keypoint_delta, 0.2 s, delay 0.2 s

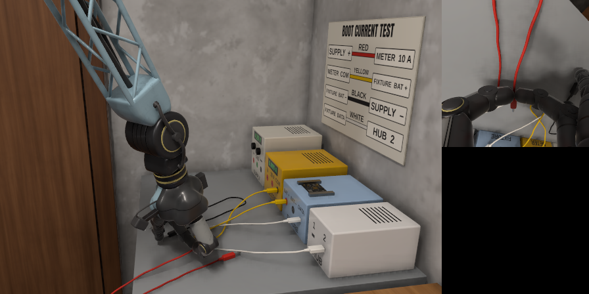R -54 426 707, 20 95 24, -64 -6 77, 0, tips 0 -14 158, 30 100 174, 0 9 160, -30 94 176. Camera 1261, 0 28 96, 100 0 0

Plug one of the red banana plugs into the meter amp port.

R506484533505501490501501498t500505497i500498501m500492496r500500500
